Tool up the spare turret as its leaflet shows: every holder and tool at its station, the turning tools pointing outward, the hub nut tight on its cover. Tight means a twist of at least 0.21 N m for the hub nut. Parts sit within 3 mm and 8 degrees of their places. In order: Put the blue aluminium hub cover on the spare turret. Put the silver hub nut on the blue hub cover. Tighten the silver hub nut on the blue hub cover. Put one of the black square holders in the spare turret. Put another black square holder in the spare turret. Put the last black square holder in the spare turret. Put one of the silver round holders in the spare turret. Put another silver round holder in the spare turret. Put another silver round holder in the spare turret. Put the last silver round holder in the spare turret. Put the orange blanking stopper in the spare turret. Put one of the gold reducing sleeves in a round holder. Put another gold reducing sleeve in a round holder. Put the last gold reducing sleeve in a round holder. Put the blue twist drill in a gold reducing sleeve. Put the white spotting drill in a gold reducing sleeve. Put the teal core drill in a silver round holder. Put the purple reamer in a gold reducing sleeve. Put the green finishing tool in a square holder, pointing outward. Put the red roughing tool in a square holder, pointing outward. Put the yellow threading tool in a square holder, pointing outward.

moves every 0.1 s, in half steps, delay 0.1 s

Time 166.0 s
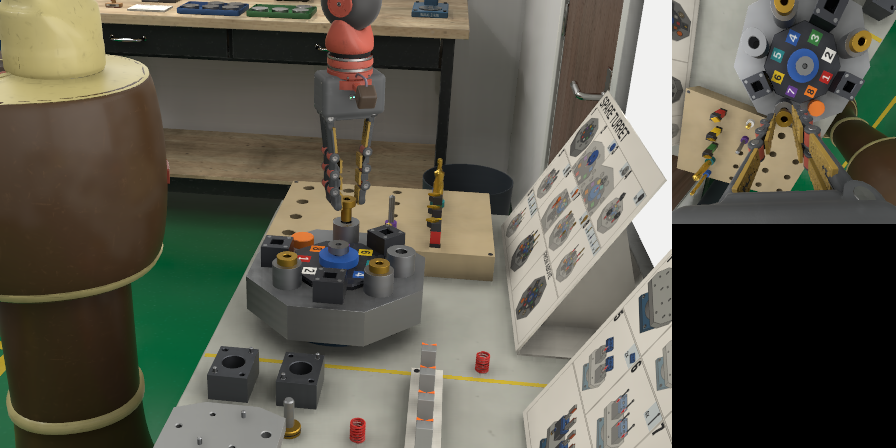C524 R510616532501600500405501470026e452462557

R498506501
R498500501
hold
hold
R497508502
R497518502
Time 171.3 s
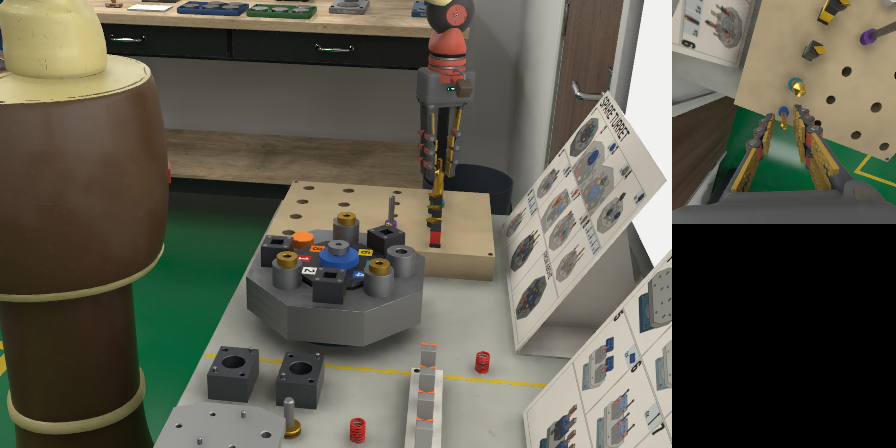C524 R554632603501600500404501470030e480486595

R497532500
R497520500500500500479
R497510500
hold
hold
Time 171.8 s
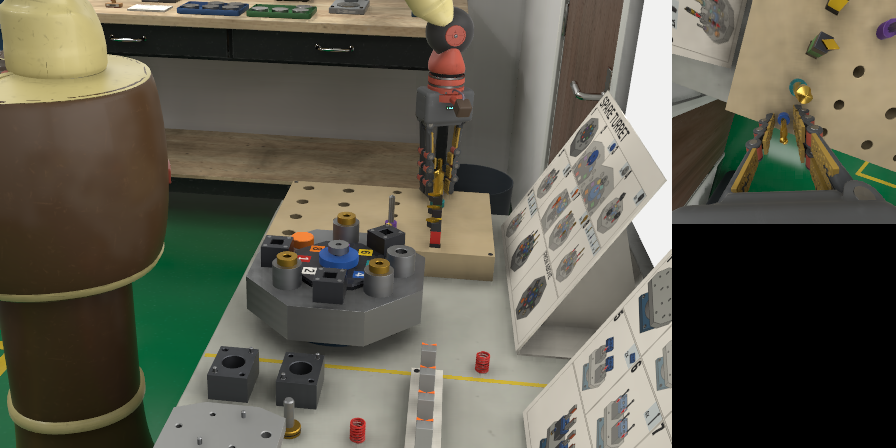C524 R555639603501600500404501470030e483492595

hold
R497498500
hold
hold
hold
R497480500
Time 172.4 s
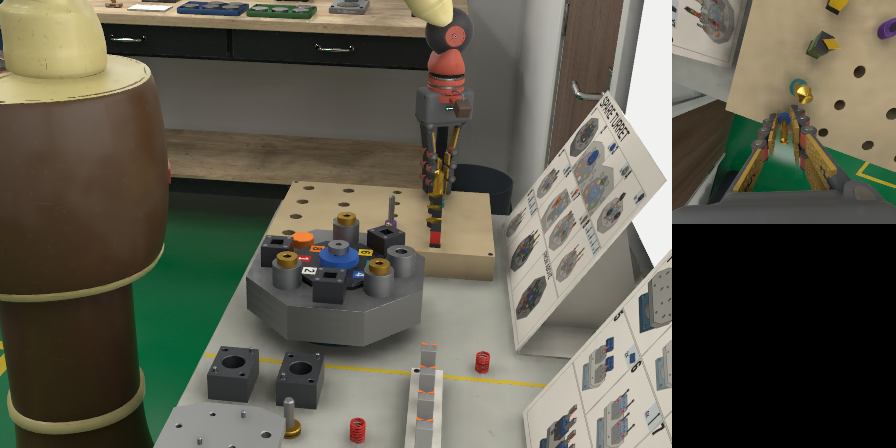C524 R554639603501600500404501470019e483492595

R497460500
R497434500
R496416498
R495406493
R494406485
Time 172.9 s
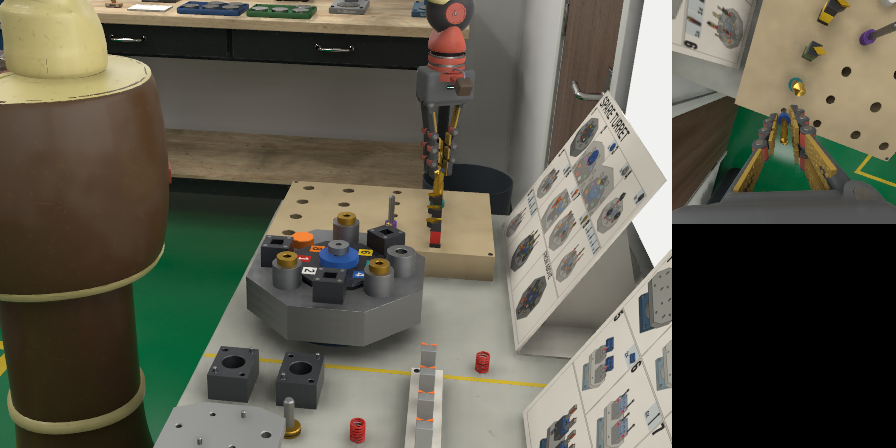C524 R554627602501600500404501470018e478483595

R488420462
R481440438
R471466410
R466484389
R463496377500500500500
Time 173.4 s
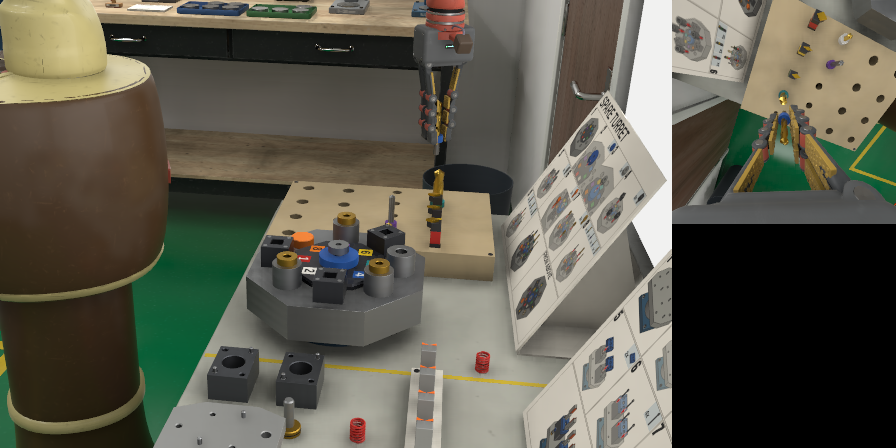C524 R550610590501600500404501470018e470471587

R462498376
R462496376
R460496377
R460496377
R460498377
